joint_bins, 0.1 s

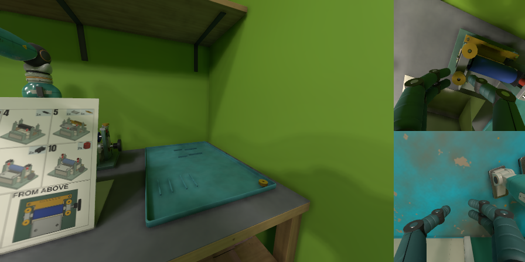R joints -1 34 -76 53 -31 -18 37, -82 -337 347, 0 0 -100, 34 94 0, 33, tips 0 -26 146, 12 24 147, -12 24 147. L joints 113 138 -112 68 -76 86 -54, 115 777 975, 0 0 -100, 100 -8 0, 32, tips 0 25 145, 12 -24 146, -12 -24 146. Torso joints 450. Base. Head 46 11. Camera 170 67 1047, 68 70 -19, 72 -70 0

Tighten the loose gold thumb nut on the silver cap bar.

128 128 128 128 128 128 128 67 128 128 128 128 128 128 128 128 128 128 127 128 127 129 128 171 65 128 128 128 128 128 128 128 128 128 128 128 128 128 128 128
